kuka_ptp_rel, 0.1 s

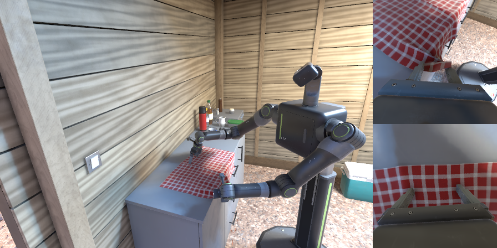R joints 13 49 79 35 -83 46, 500 -586 16, 19 -24 -95, -78 -63 0, 110. L joints 40 -14 55 40 -93 -90, 535 -110 25, -23 -70 -67, -94 33 -2, 55. Torso joints 772. Camera 1047 769 830, -33 -88 -34, -93 37 -6

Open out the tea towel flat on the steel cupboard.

L: PTP_REL {A1 0.06, A2 0.70, A3 1.26, A4 0.64, A5 -1.24, A6 0.56}
